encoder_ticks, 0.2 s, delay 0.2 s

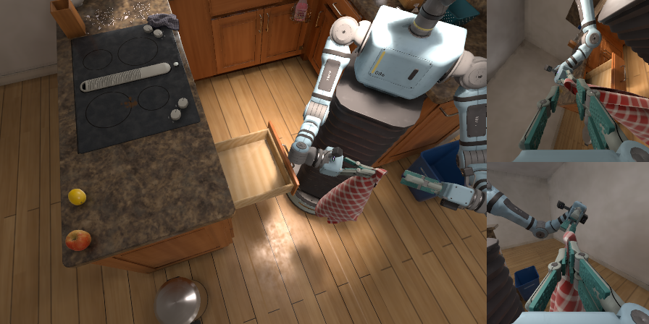R joints 36 -4 76 87 -100 115, 421 42 1173, -19 98 -5, 98 19 -5, 4. L joints 31 32 89 115 -95 61, 410 159 1210, -1 -99 -15, -51 13 -85, 30. Torso joints 472. Camera 923 -159 1970, -39 -20 -90, -45 89 0
2457,1999,2915,3043,905,3355,4,2406,2417,3056,3360,965,2740,30,472

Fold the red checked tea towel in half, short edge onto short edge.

2456,1999,2915,3043,905,3355,5,2392,2420,3090,3357,988,2951,30,472
